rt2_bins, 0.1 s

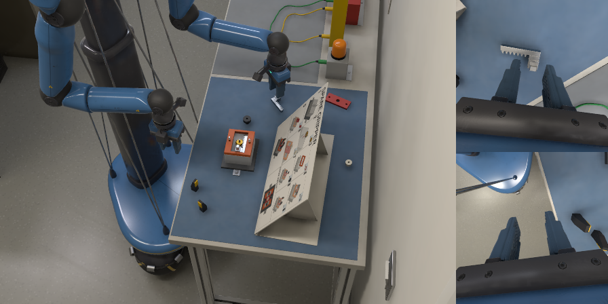R 253 -115 114, 0 0 -100, 94 34 0, 38. L 342 314 59, 0 -1 -100, -94 34 0, 34. Base. Camera 1196 -787 1682, -41 40 -82, 75 65 -6

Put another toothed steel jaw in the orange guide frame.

0 128 128 128 128 128 128 151 128 129 126 128 128 129 162 128 128 128
